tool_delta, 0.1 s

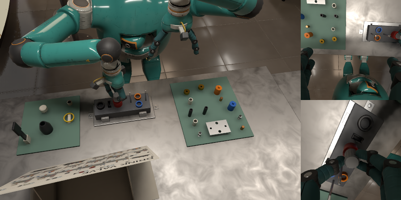R -123 707 513, -2 100 3, -64 -4 77, 17, tips 0 -18 145, 12 16 146, -12 16 146. L 79 531 567, 0 100 0, -99 0 -16, 126, tips 0 75 145, 12 -74 147, -12 -74 147. Base. Camera 821, 1 82 57, 100 -1 0

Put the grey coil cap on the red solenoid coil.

R500500501500499520485t500514494i500489496m500490496 L500500500 B500500500
